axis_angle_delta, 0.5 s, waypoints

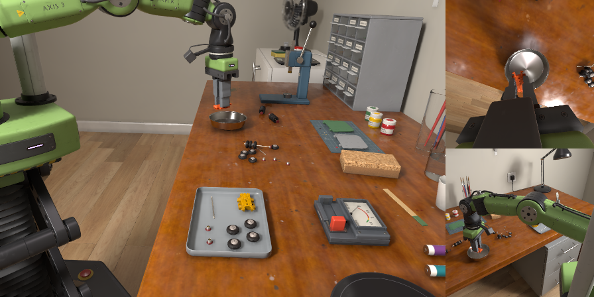R 164 565 72, 1 5 -100, 98 -17 0, 16. Camera 800 -46 319, -66 64 -41, 69 72 2

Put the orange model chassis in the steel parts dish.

position: 0.1 0.0 -1.8; gripper: 0.0
